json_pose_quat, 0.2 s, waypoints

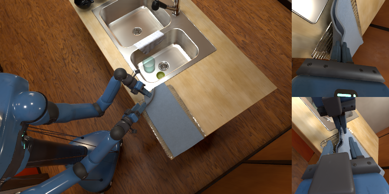R 470 407 1017, 33 88 -35, 73 0 68, 50. L 498 487 1003, 71 -16 -68, 67 -14 73, 8. Camera 651 130 2061, -15 30 -94, 97 22 -8
{"right": {"position": [0.470, 0.407, 1.017], "rotation": [0.110, -0.434, -0.699, -0.557], "gripper": 0.050}, "left": {"position": [0.498, 0.487, 1.003], "rotation": [0.311, 0.714, 0.576, 0.248], "gripper": 0.008}}

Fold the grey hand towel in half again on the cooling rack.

{"right": {"position": [0.477, 0.423, 1.013], "rotation": [0.119, -0.449, -0.703, -0.538]}, "left": {"rotation": [0.311, 0.715, 0.576, 0.248], "gripper": 0.000}}
